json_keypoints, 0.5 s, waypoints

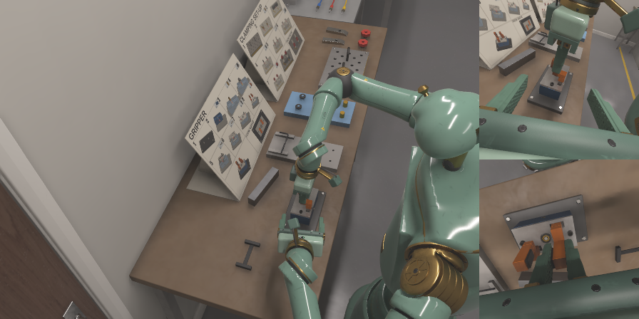R 400 -45 118, 4 1 -100, 1 100 1, 18. L 378 67 163, 17 -91 -38, -98 -18 0, 90. Base. Camera 244 732 1219, 27 -59 -76, -94 -33 -7
{"right": {"points": [395.1, -46.0, 237.5, 400.0, -64.2, 117.4, 400.4, -26.1, 117.7]}, "left": {"points": [357.4, 176.6, 208.7, 323.9, 57.4, 163.0, 431.8, 77.4, 163.4]}, "base": [0.0, 0.0, 0.000]}

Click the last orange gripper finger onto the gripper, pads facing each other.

{"right": {"points": [394.6, -46.4, 224.8, 399.7, -55.5, 104.8, 399.9, -35.5, 105.0]}, "left": {"points": [357.3, 176.3, 208.8, 323.8, 57.1, 163.1, 431.7, 77.1, 163.5]}}
